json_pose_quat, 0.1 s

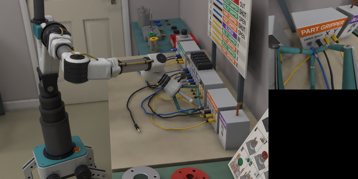R 551 -699 38, 58 -55 -60, -81 -45 -38, 10, tips 0 -8 165, 12 6 168, -12 4 168. Base. Camera -253 -1905 877, 33 83 -45, 91 -40 -6
{"arm": {"position": [0.551, -0.699, 0.038], "rotation": [0.058, 0.726, -0.522, 0.444], "gripper": 0.010, "thumb": [0.000, -0.008, 0.165], "index": [0.012, 0.006, 0.168], "middle": [-0.012, 0.004, 0.168]}, "base": [0.000, 0.000, 0.000]}

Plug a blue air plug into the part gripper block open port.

{"arm": {"position": [0.557, -0.700, 0.039], "rotation": [0.050, 0.709, -0.550, 0.438], "gripper": 0.000, "thumb": [0.000, -0.007, 0.165], "index": [0.005, 0.003, 0.164], "middle": [-0.004, 0.002, 0.164]}}
